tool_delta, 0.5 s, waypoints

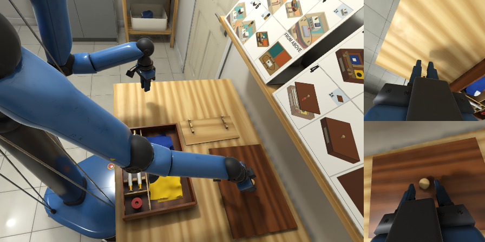R 379 769 307, 63 76 12, 19 0 -98, 51. L -87 723 748, 0 100 0, 61 0 -79, 18. Base. Camera 1619, 10 79 61, 99 -13 0

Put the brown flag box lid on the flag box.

R499499523499500501500 L500500500 B500500500
